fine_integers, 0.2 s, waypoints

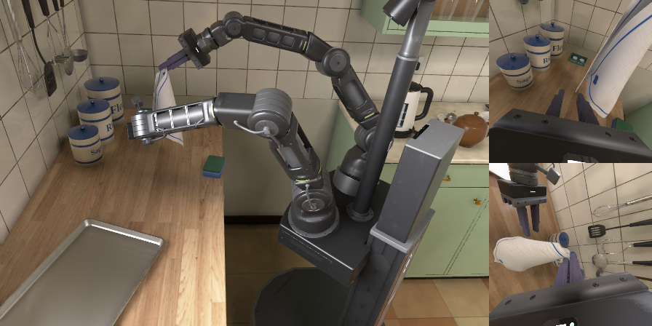R 621 261 367, 60 59 -55, 39 38 84, 2. L 596 364 179, 68 -46 -57, -56 -83 0, 30. Camera -315 967 824, 52 -63 -58, -75 -66 5
62060,26106,36662,9677,22852,12420,192,59613,36354,17852,24567,-7522,12816,3025

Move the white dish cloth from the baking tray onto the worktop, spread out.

62077,26148,36617,9666,22850,12432,24,61121,35034,17236,25183,-6612,13010,3025
